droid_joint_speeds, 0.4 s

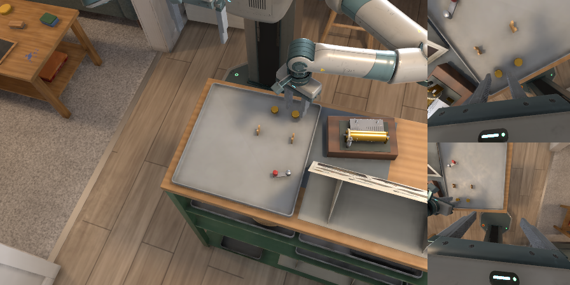R joints 110 11 -63 100 -62 114 -79, 442 11 1185, 0 0 -100, 0 -100 0, 128. L joints 88 62 -81 138 95 -96 58, 416 290 904, 0 0 -100, -30 -96 0, 44. Torso joints 615. Camera 1069 470 1955, -37 -31 -87, -43 89 -14

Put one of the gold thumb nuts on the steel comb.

[0.00, 0.00, 0.00, 0.00, 0.00, 0.00, 0.00, 0.00, -0.11, 0.01, -0.04, 0.00, -0.13, 0.06, -0.02, 0.69, 0.000]
